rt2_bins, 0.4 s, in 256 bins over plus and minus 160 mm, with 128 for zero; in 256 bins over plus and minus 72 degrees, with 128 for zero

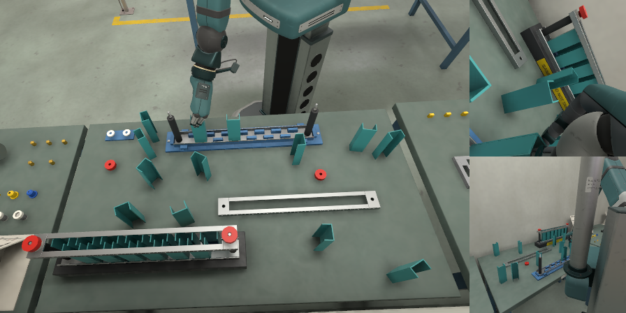R 515 233 138, 30 -22 -93, 58 81 -1, 0, tips 16 40 124, 16 53 126, 6 45 64. Base. Camera 676 716 773, -26 -43 -86, -82 57 -4

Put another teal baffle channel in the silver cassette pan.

0 128 124 121 128 128 127 255 128 128 128 128 128 128 128 128 128 128 128 128
